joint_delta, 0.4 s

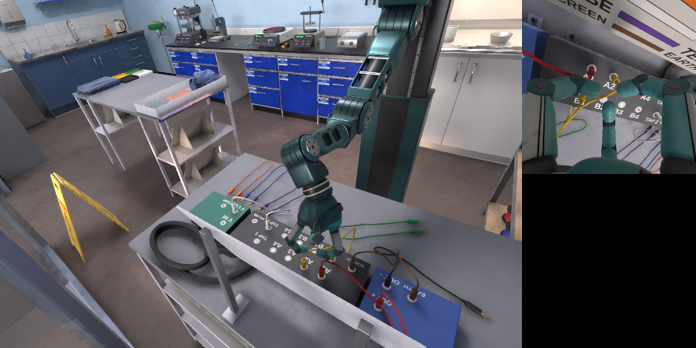R joints 2 55 49 37 -89 94, 697 36 965, 21 -6 -98, -12 -99 3, 23, tips 0 -20 137, 17 10 136, -18 10 137. Torso joints 697. Base. Camera 1043 224 1503, -59 -54 -60, -59 79 -12

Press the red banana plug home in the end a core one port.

R476525446485470387501t500500500i500500500m500501500 B500500500
